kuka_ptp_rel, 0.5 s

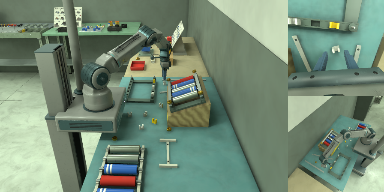R joints -47 66 28 60 -29 61 -116, 391 581 916, -1 -1 -100, -17 98 0, 44. Torso joints 614. Base. Camera 401 -1125 1637, -8 89 -46, 100 8 -3

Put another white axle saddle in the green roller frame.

PTP_REL {A1 -0.18, A2 0.00, A3 -0.38, A4 0.67, A5 -0.55, A6 -1.05, A7 0.33}
